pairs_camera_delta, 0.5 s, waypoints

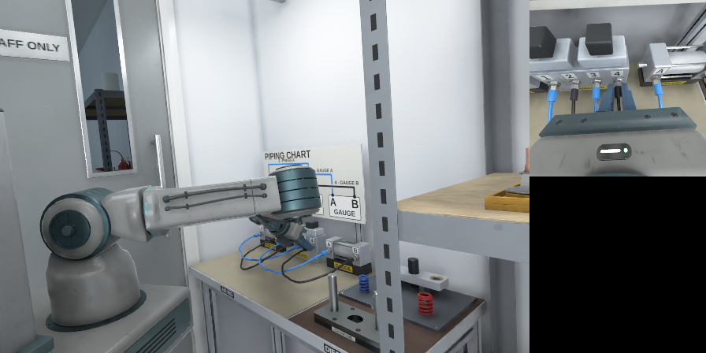R 138 231 1080, 67 58 46, 60 -5 -80, 13. Base. Camera 389, -8 -99 -8

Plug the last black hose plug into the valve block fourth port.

position x=+0 y=+0 z=+0 rotation rx=+0.2 ry=+0.0 rz=-0.1 grip=-13 | base forward=+0 left=+0 turn_left=+0.0
